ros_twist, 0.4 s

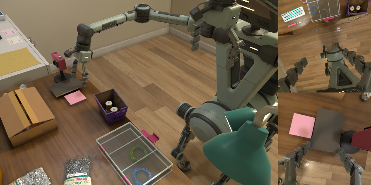R 688 -471 30, 31 0 -95, 0 -100 0, 93. L 473 91 332, 0 0 -100, 0 -100 0, 116. Camera 1009 450 680, -47 -63 -62, -80 60 0

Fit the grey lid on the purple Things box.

right_twist: {linear: {x: -0.002, y: 0.007, z: 0.072}, angular: {x: 0.00, y: 0.00, z: 0.00}}
right_gripper: {position: 0.086}
left_twist: {linear: {x: 0.000, y: 0.000, z: 0.000}, angular: {x: 0.00, y: 0.00, z: 0.00}}
left_gripper: {position: 0.116}
